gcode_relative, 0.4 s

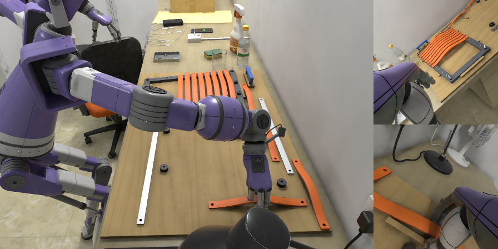R 472 -618 811, 0 0 -100, -44 -90 0, 35, tips 15 22 125, 24 72 126, 6 72 126, -10 40 66. L 303 357 986, 0 0 -100, -82 57 0, 96, tips 15 12 123, 21 -106 124, 4 -106 125, -13 -107 122. Base. Camera 77 -1004 1479, 33 72 -61, 90 -44 -3

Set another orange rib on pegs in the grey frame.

T1 G91 G1 X0.0 Y0.1 Z-0.4 A0.0 B0.0 C0.0 S22.9
T1 M100 (thumb) -0.1 6.5 0.0
T1 M100 (index) 0.0 -7.6 0.0
T1 M100 (middle) 0.0 -6.5 0.0
